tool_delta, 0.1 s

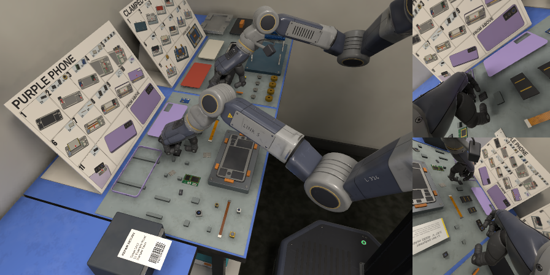R 55 569 785, 0 100 0, -96 0 -27, 26, tips 16 18 106, 17 75 107, 6 44 75, -10 40 66, -21 39 60. L -92 625 574, 1 100 -1, 98 -1 -20, 17, tips 17 -25 106, 17 -70 107, 6 -44 74, -10 -40 66, -22 -39 60. Base. Camera 636, -2 71 71, 100 3 0

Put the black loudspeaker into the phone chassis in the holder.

R500500500500500500499t500500500i500500500m500500500r499500500l500500500 L500492500500501498500t500500500i500500500m500500501r500501500l500500500 B500500500
